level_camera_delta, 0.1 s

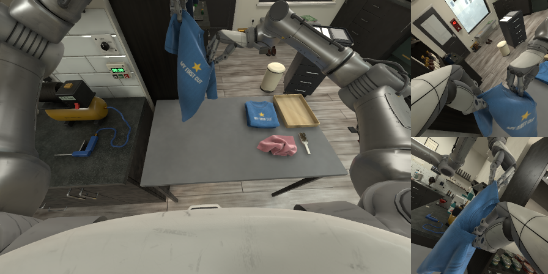R 24 306 565, -59 81 -3, -80 -58 17, 0, tips 17 40 136, 27 54 136, 3 57 137, -11 51 132. L -81 159 560, 0 100 0, -30 0 -96, 0, tips 17 -44 135, 24 -57 136, 8 -55 136, -11 -52 132. Base. Camera 681, 0 84 54, 100 0 0

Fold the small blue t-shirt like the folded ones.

R500501500500500500500t506543478i492477489m502484491r500500500 L500499500500500500500t503474490i498517493m498509496r500499500 B500500500
